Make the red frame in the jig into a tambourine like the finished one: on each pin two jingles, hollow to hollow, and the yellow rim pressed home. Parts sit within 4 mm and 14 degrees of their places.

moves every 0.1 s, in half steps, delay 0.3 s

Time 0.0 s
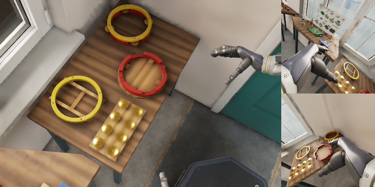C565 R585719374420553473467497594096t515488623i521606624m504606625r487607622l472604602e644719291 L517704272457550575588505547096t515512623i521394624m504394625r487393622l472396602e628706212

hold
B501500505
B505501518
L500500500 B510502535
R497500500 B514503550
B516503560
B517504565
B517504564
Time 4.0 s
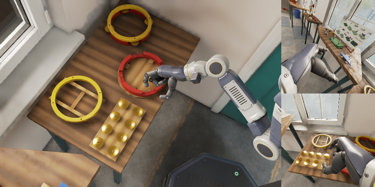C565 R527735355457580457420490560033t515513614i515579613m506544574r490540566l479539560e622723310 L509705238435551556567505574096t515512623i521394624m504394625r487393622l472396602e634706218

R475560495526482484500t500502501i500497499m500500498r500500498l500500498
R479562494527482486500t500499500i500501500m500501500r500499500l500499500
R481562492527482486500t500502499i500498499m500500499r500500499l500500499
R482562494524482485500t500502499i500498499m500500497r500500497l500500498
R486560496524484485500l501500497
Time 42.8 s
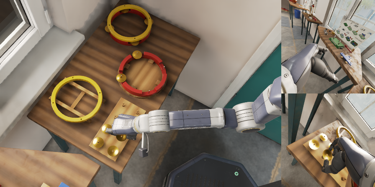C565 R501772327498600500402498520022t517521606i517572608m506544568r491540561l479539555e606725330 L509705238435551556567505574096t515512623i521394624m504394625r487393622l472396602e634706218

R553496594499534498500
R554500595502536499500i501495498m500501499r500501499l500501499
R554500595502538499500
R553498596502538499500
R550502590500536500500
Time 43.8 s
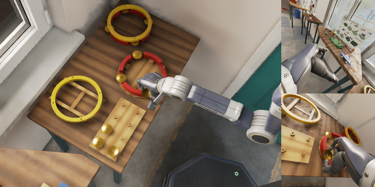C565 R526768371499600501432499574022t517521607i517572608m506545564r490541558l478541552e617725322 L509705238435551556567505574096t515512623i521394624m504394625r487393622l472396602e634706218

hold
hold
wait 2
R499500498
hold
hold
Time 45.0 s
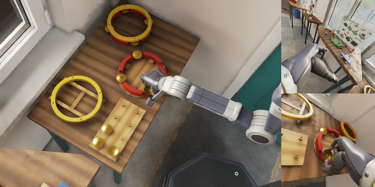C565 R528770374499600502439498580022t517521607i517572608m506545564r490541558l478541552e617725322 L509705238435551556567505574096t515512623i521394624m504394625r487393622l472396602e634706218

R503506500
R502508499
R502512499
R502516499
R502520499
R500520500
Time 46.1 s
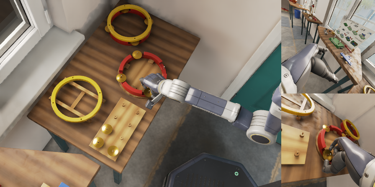C565 R528777374499600502439498580022t517521607i517572608m506545564r490541558l478541552e617725322 L509705238435551556567505574096t515512623i521394624m504394625r487393622l472396602e634706218

Rt500501500i501497499
Rt499500500i500499500
Rt500498500i500502500
Rt499497500i499503500
Rt499496500i499505500
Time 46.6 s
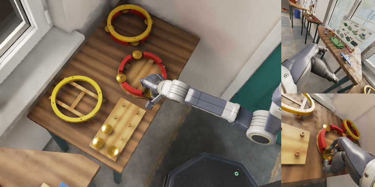C565 R528778374499600502439498580022t516521607i517572608m506545564r490541558l478541552e617725322 L509705238435551556567505574096t515512623i521394624m504394625r487393622l472396602e634706218

Rt500496501i499506500m500499504r500500502l500499502
Rt500497501m500500506l501497503
Ri500502500m500500506r500499506l501498505
Rm500499505
Rm500499504r500500504l500500503
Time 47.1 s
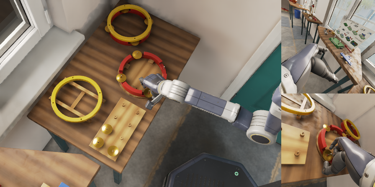C565 R528778374499600502439498580030t516516607i516578608m506544567r490541559l478540553e617725322 L509705238435551556567505574096t515512623i521394624m504394625r487393622l472396602e634706218

R503494500r500500502
R503484500r500500502l500500502
R502470499
R502460499
R488460489498494501500
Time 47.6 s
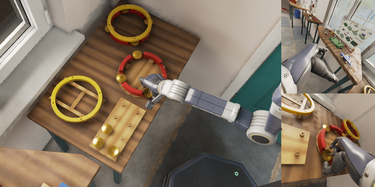C565 R528777374499600502439498580031t516515608i516579608m506543574r490540565l479539558e617725322 L509705238435551556567505574096t515512623i521394624m504394625r487393622l472396602e634706218

R468466470498486501500
R448478449500478500500
R437490435500472500500
R432498429500470500500
R430498430500468500500
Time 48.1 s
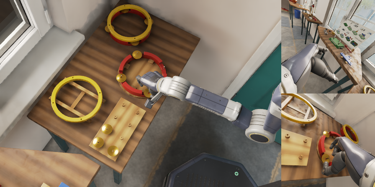C565 R523768370498600501434498575031t516515608i516579608m506543574r490540566l479539560e616725323 L509705238435550556567505574096t515512623i521394624m504394625r487393622l472396602e634706218

R430498430500468500500
R430498430500466500500e453494534
R429500429498466501500
R430502433498468501500
R439512438498468501500
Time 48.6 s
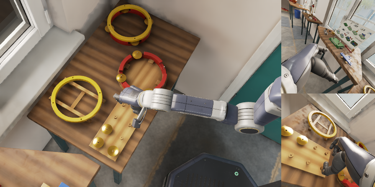C565 R504767351499600501415498553031t516515608i516579608m506543574r490540566l479539560e606725330 L509705238435551556567505574096t515512623i521394624m504394625r487393622l472396602e634706218

R454526453498472501500
R470532470498476501500
R486528486500482503500
R497520497500488503500
hold
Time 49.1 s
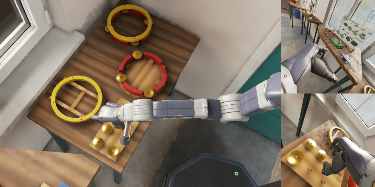C565 R488771335499600500403499526031t516515608i516579608m506543574r490540566l479539560e593722337 L509705238435551556567505574096t515512623i521394624m504394625r487393622l472396602e634706218

hold
hold
R502510499
R502522499
R502524499
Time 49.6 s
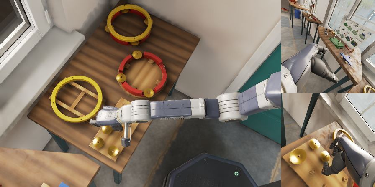C565 R487775335498600500402498519031t516515608i516579608m506543574r490540566l479539560e591722337 L509705238435551556567505574096t515512623i521394624m504394625r487393622l472396602e634706218

R501516502
R501508502500500500500
hold
hold
Rt500503499i500496500
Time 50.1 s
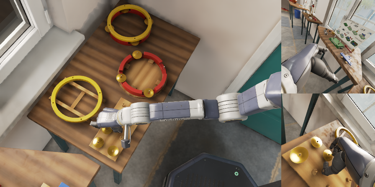C565 R487780335498600500402498519031t516515608i516579608m506543574r490540566l479539560e591722337 L509705238435551556567505574096t515512623i521394624m504394625r487393622l472396602e634706218

Rt501505499i501495500
Rt501504499
Rt501505499i501495499
Ri500495500
Rt500501500i500499500
Ri500498499r500500499l500500499
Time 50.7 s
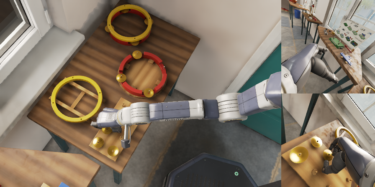C565 R487780335498600500402498519025t516519607i517574608m506543574r490540566l479539560e591722337 L509705238435551556567505574096t515512623i521394624m504394625r487393622l472396602e634706218

Rt500502499i501497498m500500497r500500497l501500497
R502500499
R502490499t500504499i500495499m500500497r500500497l501501497
R502478499m500500497r500500497
R500464500m500500497r500500497l500500498
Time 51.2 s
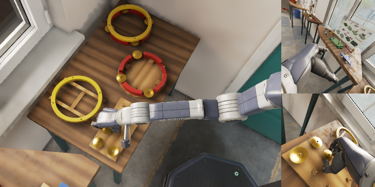C565 R487780335498600500402498519022t517521606i517572607m506544572r490540564l479539558e591722337 L509705238435551556567505574096t515512623i521394624m504394625r487393622l472396602e634706218

R504456505t500503499i501495499m500500497r500500497l500500498
R517452517500510500500
R535456533500520500500i501496499m500500497r500501498l500501499
R554472551500524500500t500502500m500501498
R566490562500528500500t500502499m500501499r499501499
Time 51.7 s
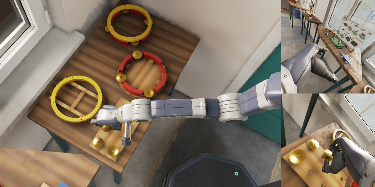C565 R487772335498600500402498520022t517521606i517572608m506544567r490540560l479539554e592722337 L509705238435551556567505574096t515512623i521394624m504394625r487393622l472396602e634706218

R571498568502532499500t500503499l500501500
R571500568502532499500r500501499l500501499
R571500568500532500500i500495498m500500499
R571500568500534500500
R571500568502534499500
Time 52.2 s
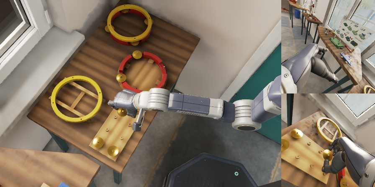C565 R503767351498600501410498544022t517521607i517572608m506544565r490541558l478541553e604725332 L509705238435550556567505574096t515512623i521394624m504394625r487393622l472396602e634706218

R567502567500532497500
R560508557500530500500
R548514546500528500500
R531518529502522499500
R514518514502514499500
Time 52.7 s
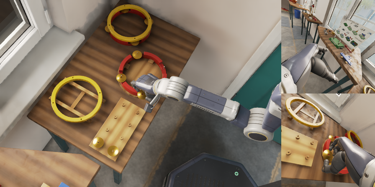C565 R522767369499600501428498570022t517521607i517571608m506544564r490542558l478541552e615725324 L509705238435550556567505574096t515512623i521394624m504394625r487393622l472396602e634706218

R507512505500508500500
hold
R502500499
hold
hold
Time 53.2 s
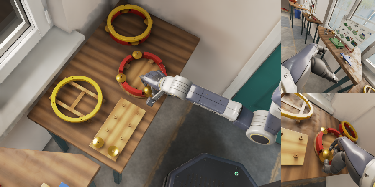C565 R528771374499600501439498580022t517521607i517571608m506544564r490542558l478541552e617725322 L509705238435551556567505574096t515512623i521394624m504394625r487393622l472396602e634706218

R502504499
R502510499
R502512499
R500510500
R500512500
R500514500
R502512499
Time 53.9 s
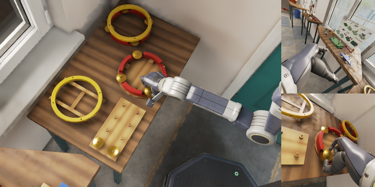C565 R528773374499600501439498580022t517521607i517571608m506544564r490542558l478541552e617725322 L509705238435551556567505574096t515512623i521394624m504394625r487393622l472396602e634706218

R502508499
R502504499
hold
hold
Rt499502499i500498499
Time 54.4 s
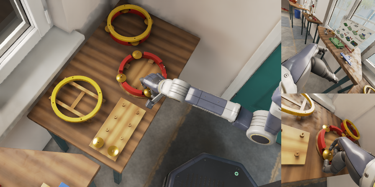C565 R528777374499600501439498580022t517521607i517571608m506544564r490542558l478541552e617725322 L509705238435551556567505574096t515512623i521394624m504394625r487393622l472396602e634706218

Rt500499500i500499500
Rt500498500i500502500
Rt500497500i500503500
Rt499496500i499505500
Rt499495501i499506500m500499504r500499502l500499502
Rm500500506r500497503l501498503
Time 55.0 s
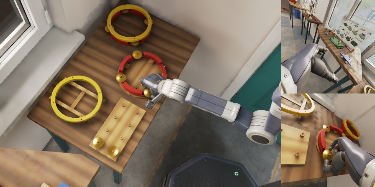C565 R528777374499600501439498580023t517520607i517572608m506544564r490542558l478541552e617725322 L509705238435551556567505574096t515512623i521394624m504394625r487393622l472396602e634706218

Rm500500506r500499506l501498503
R502494499m500500505r500500505l501498503
R502484499m500500504l500500502
R502470499t500501500r500500502l500500502
R500460500m500500501r500500502
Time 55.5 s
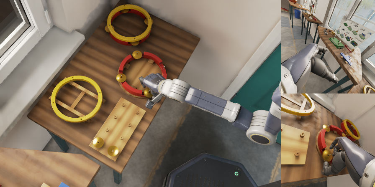C565 R528777374499600501439498580032t516514608i516579608m506544570r490540561l479539555e617725322 L509705238435551556567505574096t515512623i521394624m504394625r487393622l472396602e634706218

R493462485500496500500l500500502
R479470458500486500500
R464482434500480500500
R456492420500476500500
R452498413500474500500
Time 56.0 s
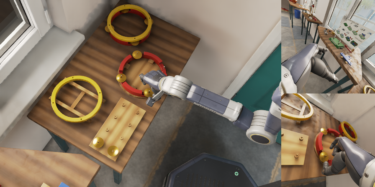C565 R527769373499600501439498579031t516515608i516579608m506544574r490540566l479539558e617725322 L509705238435551556567505574096t515512623i521394624m504394625r487393622l472396602e634706218

R451498411500472500500
R454500411500470500500
R454500411500468500500
R454498411500468500500
R451498411498470501500
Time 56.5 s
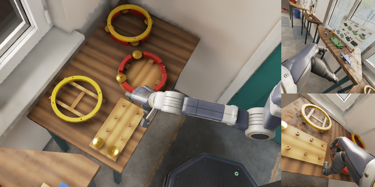C565 R515767352499600501422498563031t516515608i516579608m506544574r490540566l479539559e614725326 L509705238435551556567505574096t515512623i521394624m504394625r487393622l472396602e634706218

R452500413498470501500
R454500411498470501500e448494525
R458508420500472500500
R465522438500476500500
R477530456498478501500
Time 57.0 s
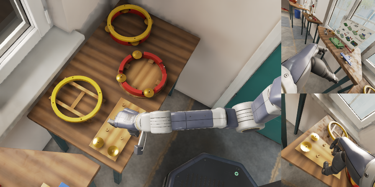C565 R502767328499600501407498538031t516515608i516579608m506544574r490540566l479539559e604725331 L509705238435551556567505574096t515512623i521394624m504394625r487393622l472396602e634706218

R491528479498484501500
R499518493498490501500
R502508499
hold
hold
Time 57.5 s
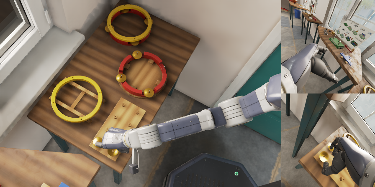C565 R493773313499600501401499517031t516515608i516579608m506544574r490540566l479539559e594723334 L509705238435551556567505574096t515512623i521394624m504394625r487393622l472396602e634706218

R501498502
hold
R501498502
hold
R501498502
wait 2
R503512500
R503522500
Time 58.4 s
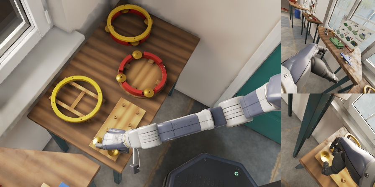C565 R493774313498600500401498515031t516515608i516579608m506544574r490540566l479539559e595723334 L509705238435551556567505574096t515512623i521394624m504394625r487393622l472396602e634706218

R502522499
R500518500
R500510500
hold
hold
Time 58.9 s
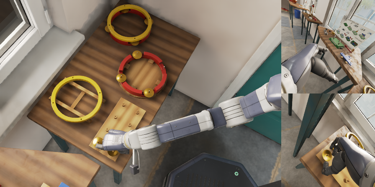C565 R493778313499600500401499515031t516515608i516579608m506544574r490540566l479539559e595723334 L509705238435551556567505574096t515512623i521394624m504394625r487393622l472396602e634706218

Rt501503499i501495500
Rt501504499
hold
Rt500505500i500495500
Rt500504500i500495500
Rt500501500i500498500
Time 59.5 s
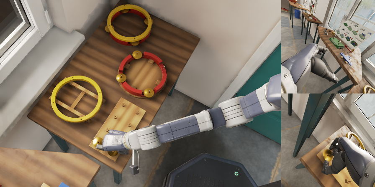C565 R493779313498600500401498515026t516518607i517575608m506544574r490540566l479539559e595723334 L509705238435551556567505574096t515512623i521394624m504394625r487393622l472396602e634706218

Rt500500499i500498499m500500499r500500499
Rt500502499i501497498m500500497r500500497l501500498
R503498500
R503488500t500504499i500496499m500500497r500500497l501500497
R501478502m500500497r500500497
